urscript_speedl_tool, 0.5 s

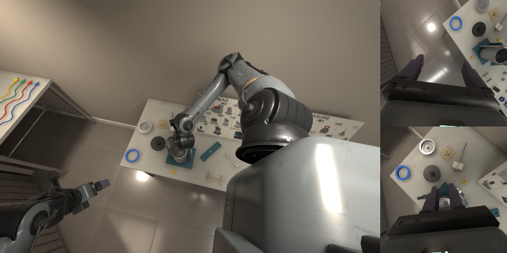R -92 765 309, -34 85 41, 77 -1 64, 28. L -368 611 29, -10 96 26, 88 -4 47, 94. Camera 1007, 0 90 44, 100 0 0

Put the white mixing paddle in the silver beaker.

speedl(in_tool([0.190, 0.114, 0.074, -0.12, -0.48, 0.44]), a=5) # right
rq_move(180) # right
speedl(in_tool([0.000, 0.000, 0.000, 0.00, 0.00, 0.00]), a=5) # left
rq_move(0) # left
